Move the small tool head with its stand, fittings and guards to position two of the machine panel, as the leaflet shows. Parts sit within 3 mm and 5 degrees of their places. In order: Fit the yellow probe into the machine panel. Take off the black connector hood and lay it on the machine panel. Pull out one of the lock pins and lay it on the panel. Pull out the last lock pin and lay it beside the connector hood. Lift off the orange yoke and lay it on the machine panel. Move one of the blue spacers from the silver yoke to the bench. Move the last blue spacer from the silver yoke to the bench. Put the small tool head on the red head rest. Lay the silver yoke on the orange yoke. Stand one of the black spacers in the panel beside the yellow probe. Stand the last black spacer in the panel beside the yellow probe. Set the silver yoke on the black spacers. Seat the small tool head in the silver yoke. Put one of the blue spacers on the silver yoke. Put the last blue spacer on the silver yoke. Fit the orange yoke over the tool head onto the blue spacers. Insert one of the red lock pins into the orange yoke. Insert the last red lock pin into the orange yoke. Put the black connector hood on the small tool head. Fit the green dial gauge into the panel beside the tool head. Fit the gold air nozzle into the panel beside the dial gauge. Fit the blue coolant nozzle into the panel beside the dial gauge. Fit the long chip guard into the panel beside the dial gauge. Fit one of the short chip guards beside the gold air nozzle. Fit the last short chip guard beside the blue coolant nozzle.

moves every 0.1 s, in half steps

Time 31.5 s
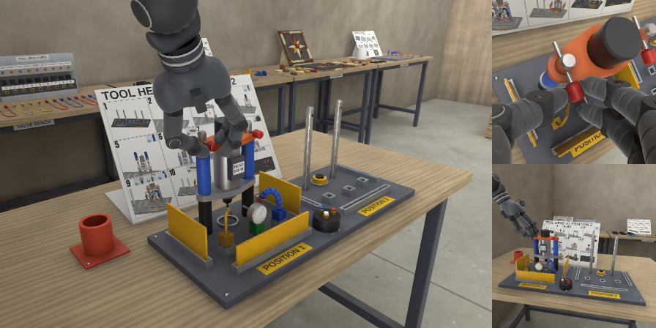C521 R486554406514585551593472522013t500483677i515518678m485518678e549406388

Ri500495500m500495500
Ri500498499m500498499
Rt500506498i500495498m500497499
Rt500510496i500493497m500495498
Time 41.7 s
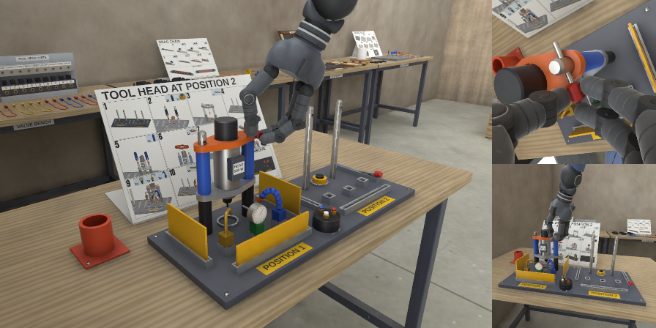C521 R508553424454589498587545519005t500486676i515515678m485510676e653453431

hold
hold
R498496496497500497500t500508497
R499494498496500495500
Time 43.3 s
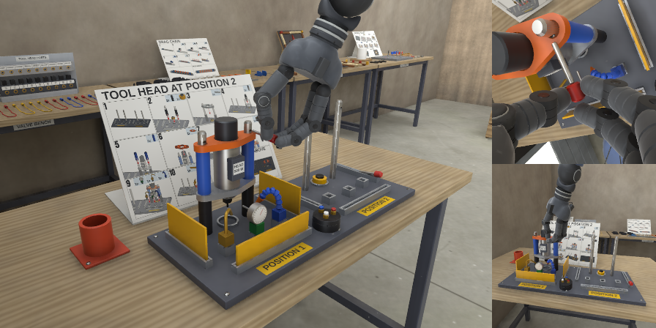C521 R515552417456590496588544518005t500486676i515515679m485511676e657452430

Ri500489496m500498500
Rt500508497
R501498497m500499500
R503498497
Rt500506498i500490496
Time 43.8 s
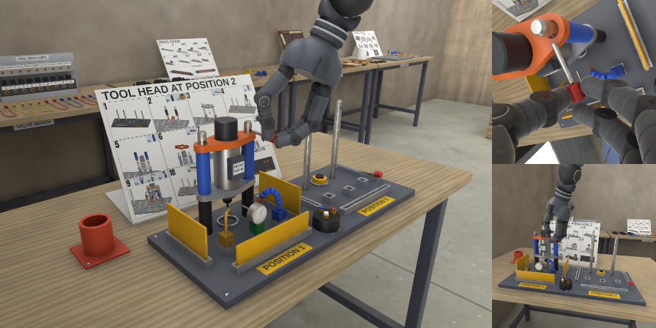C521 R515553417457590496588543518003t500486676i515515679m485509676e658452430

hold
R498496496m500501500
Rt500506498
R506496495t500505498m500501501
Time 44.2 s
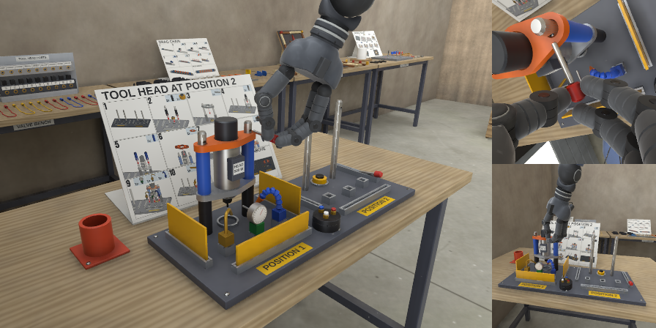C521 R515552417457590496588543518004t500486676i515515678m485509675e658452430

R521498493
R543504498
R567512507501500497500i500491497e563512485
R582528520500498491500t500505498m500501500e556506483
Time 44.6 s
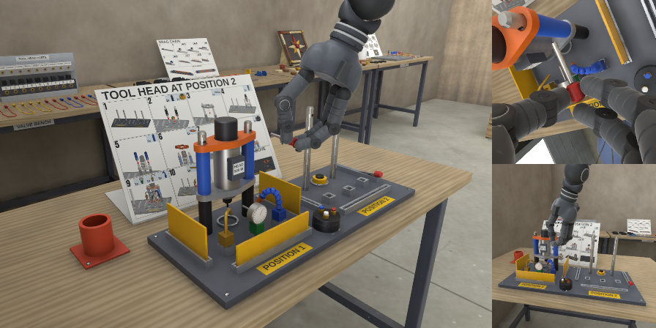C521 R526554418458591496589542518004t500486676i515515678m485510676e666453428

R582546536499496478500t500504498i500492497
R570568548498496470500
R552584553497498464500
R534596551498498466500t500505498i500491496
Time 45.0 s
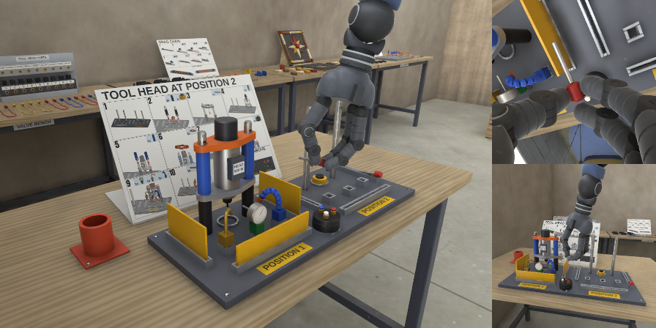C521 R540570428477597493595524520005t500485676i515515678m485511676e666454428

R516602541499498474500t500506497i500490496m500499499e422522522
R505594526502498484500t500507497m500498499
R501576513i500490496
R499556503t500508498i500489496m500498500
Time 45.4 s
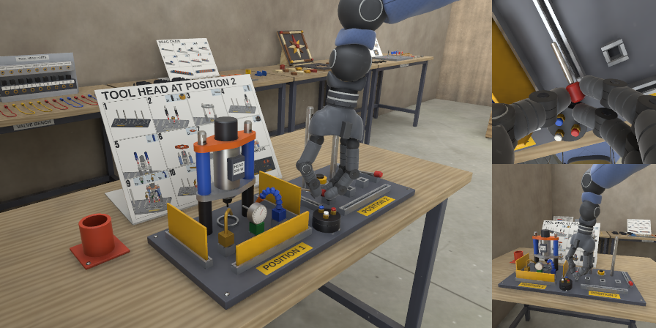C521 R542589433487599492597515521004t500486676i515515678m485509676e654460432

R499536498t500508497
R498522496
Rt500507497
Rt500506498i500490496m500501500
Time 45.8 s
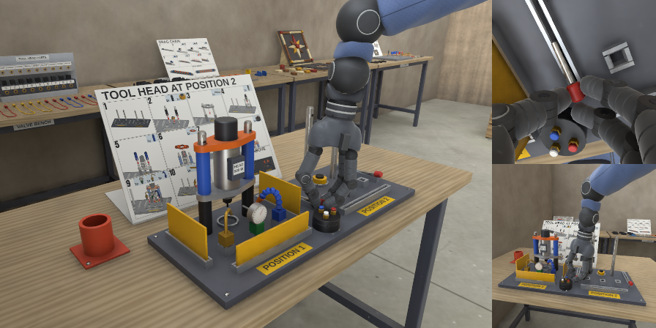C521 R542593433487599493597515521003t500486676i515515678m485508676e652463432

Rt500505498m500502500
Ri500491497
Rt500502499i500495498m500501500
Rt500501500i500500501m500499500
R499496498t500499500i500502500m500501500
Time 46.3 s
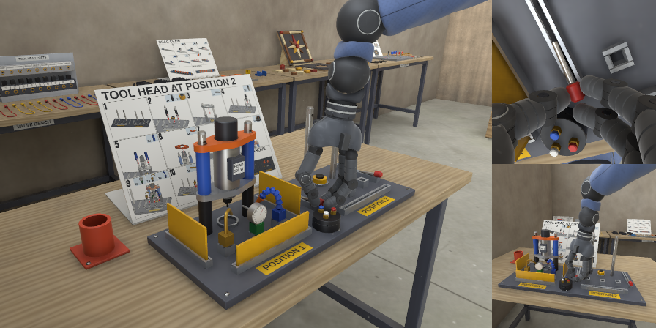C521 R542593433487599493597515521005t500485677i515515679m485510676e652463432

R499494498t500498500i500503500m500502500
R501484497t500496499i500504499m500504500
R504464498t500494500i500505500m500507501
R504436500499506498500i500503500m500508502
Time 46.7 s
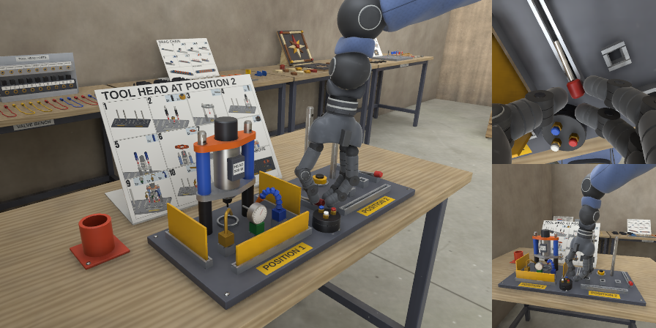C521 R542590433487599493597515521013t500481676i515520678m485513676e654462432

R501410502500516496500m500507502e510452493
R487390499499528494500e495440494
R465378496499540492500t500499500
R447378493498548490500
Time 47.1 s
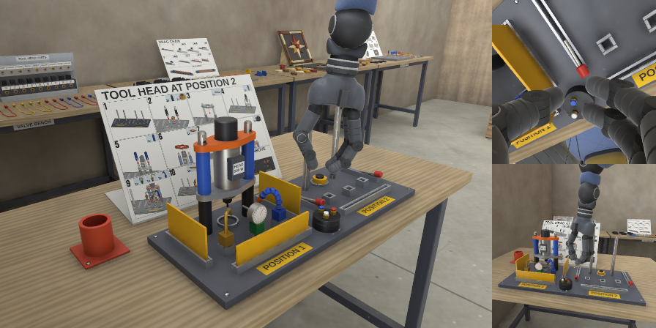C521 R540569434488599495599512502020t500478677i515521679m485520678e653451431

R431382492498552490500m500501500
R416388489498558490500e407442498
R407398487499560487500e388442495
R397414481500558489500e375430486
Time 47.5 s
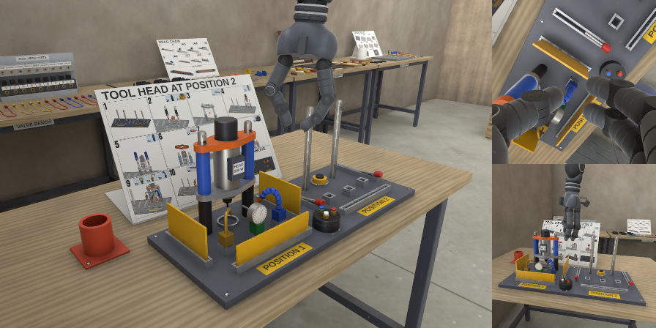C521 R524546433494600498592505462021t500478677i515521679m485521678e635438430

R390430475500554491500e369430478
R388448469503548492500e369436471
R391476462504540494500e366436461
R406498461503530497500e385446460
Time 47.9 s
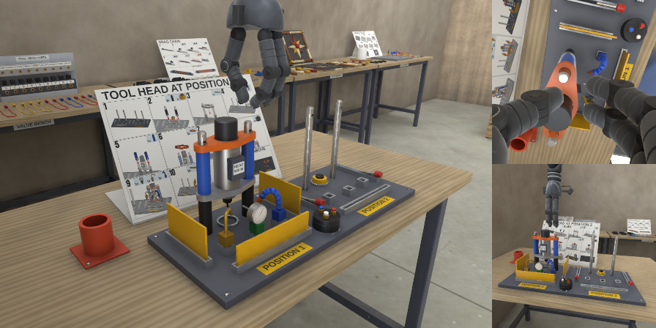C521 R501537427499600500574500432021t500478677i515521679m485521678e608424424

R433508469501520497500e419478475
R462512480500512500500e455508494
R487508491
R498502496
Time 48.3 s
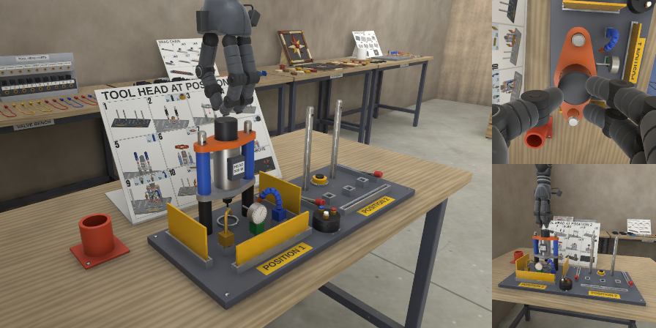C521 R491539423501600500566500425021t500478677i515521679m485521678e596420420

hold
hold
hold
Rt500497500i500503499m500503500
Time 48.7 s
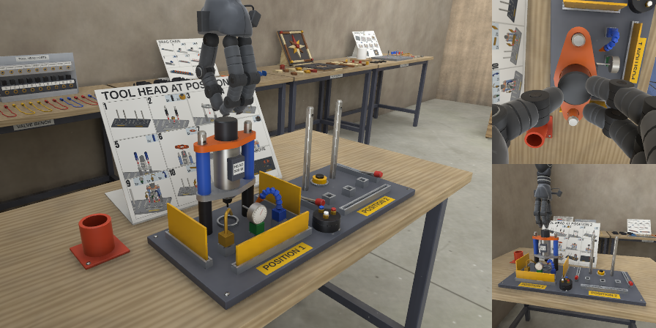C521 R491539423500600500566500425021t500478677i515521679m485521678e596421420

R499502498t500488500i500511499m500512500
R501518497t500481500i500519500m500520500
R500536496t500479500i500522500m500522500
R500550496502500499500
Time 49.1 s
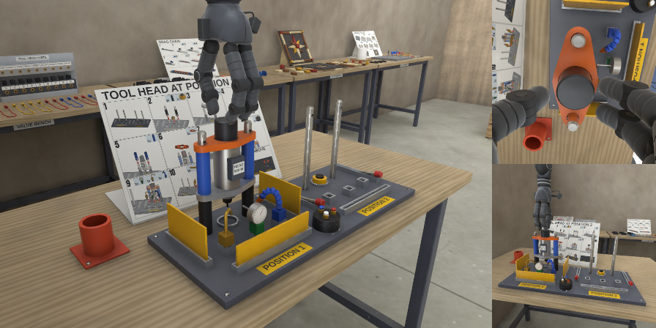C521 R492543423500600500566500425056t500460677i515538678m485538678e596423421

R498552496502500499500
R498550496t500497500
R499540498
R499522498
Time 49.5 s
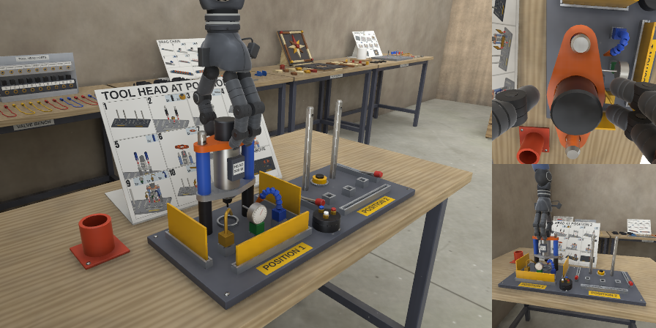C521 R491554423501600501566500425071t500453677i515546678m485546678e594430423

R500506496
hold
hold
R499498498t500504500i500496500m500496500
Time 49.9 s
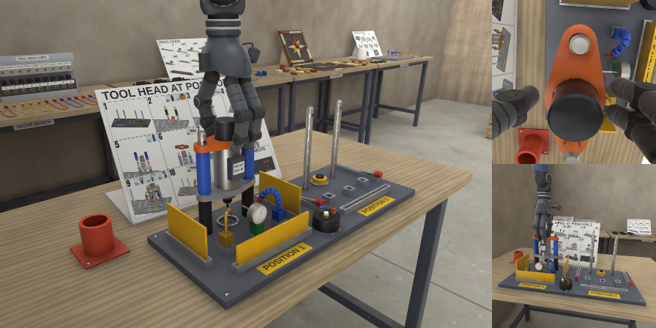C521 R492555423501600501566500425071t500453677i515546678m485546678e594430423

Rt500512500i500488500m500488500
R499500498t500512500
Rt500502500i500498500m500499500
Rt500507498i500496499m500496499
Rt500515496i500490498m500490498
